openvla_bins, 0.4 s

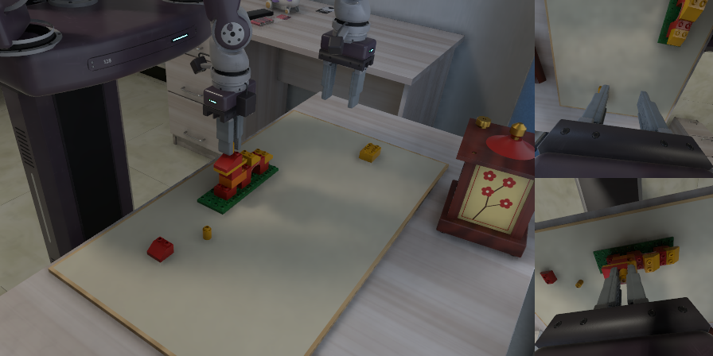R -71 -64 912, -5 82 57, 56 -45 70, 15. L 147 -166 974, -5 82 57, -82 -36 45, 49. Base. Camera 583, 5 -82 -57

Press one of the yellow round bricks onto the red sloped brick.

125 128 127 128 128 128 1 128 128 128 128 128 128 133 128 128 128
